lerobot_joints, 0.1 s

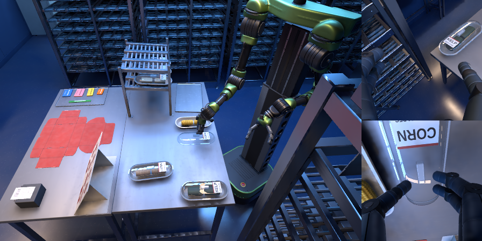R joints -17 6 78 -33 -103 -43, 488 -172 89, 20 -4 -98, 47 88 6, 32, tips 0 -25 145, 12 25 147, -12 24 146. L joints -6 -43 140 11 -45 81, 381 248 324, 73 46 -51, 32 -88 -34, 116, tips 0 68 146, 12 -66 147, -12 -66 147. Torso joints 833. Base. Camera 1218 717 1289, -39 -61 -69, -84 54 0
{"right_j1.pos": -16.9, "right_j2.pos": 6.0, "right_j3.pos": 77.8, "right_j4.pos": -32.9, "right_j5.pos": -103.1, "right_j6.pos": -42.6, "right_grip.pos": 26, "right_thumb_x.pos": 0.0, "right_thumb_y.pos": -24.7, "right_thumb_z.pos": 145.1, "right_index_x.pos": 11.5, "right_index_y.pos": 25.1, "right_index_z.pos": 146.7, "right_middle_x.pos": -11.5, "right_middle_y.pos": 24.4, "right_middle_z.pos": 146.5, "left_j1.pos": -6.4, "left_j2.pos": -43.3, "left_j3.pos": 140.4, "left_j4.pos": 10.6, "left_j5.pos": -45.3, "left_j6.pos": 81.2, "left_grip.pos": 92, "left_thumb_x.pos": 0.0, "left_thumb_y.pos": 67.6, "left_thumb_z.pos": 145.9, "left_index_x.pos": 11.5, "left_index_y.pos": -65.7, "left_index_z.pos": 146.6, "left_middle_x.pos": -11.5, "left_middle_y.pos": -66.3, "left_middle_z.pos": 147.0, "t1.pos": 833.2, "forward.pos": 0.0, "left.pos": 0.0, "turn_left.pos": 0.0}

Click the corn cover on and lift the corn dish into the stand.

{"right_j1.pos": -16.4, "right_j2.pos": 6.9, "right_j3.pos": 75.4, "right_j4.pos": -32.9, "right_j5.pos": -101.5, "right_j6.pos": -42.3, "right_grip.pos": 27, "right_thumb_x.pos": 0.0, "right_thumb_y.pos": -25.9, "right_thumb_z.pos": 145.1, "right_index_x.pos": 11.5, "right_index_y.pos": 24.3, "right_index_z.pos": 146.5, "right_middle_x.pos": -11.5, "right_middle_y.pos": 24.7, "right_middle_z.pos": 146.9, "left_j1.pos": -6.4, "left_j2.pos": -43.3, "left_j3.pos": 140.4, "left_j4.pos": 10.6, "left_j5.pos": -45.3, "left_j6.pos": 81.3, "left_grip.pos": 92, "left_thumb_x.pos": 0.0, "left_thumb_y.pos": 67.0, "left_thumb_z.pos": 145.9, "left_index_x.pos": 11.5, "left_index_y.pos": -65.7, "left_index_z.pos": 146.4, "left_middle_x.pos": -11.5, "left_middle_y.pos": -66.3, "left_middle_z.pos": 147.1, "t1.pos": 833.2, "forward.pos": -0.1, "left.pos": 0.0, "turn_left.pos": 0.0}
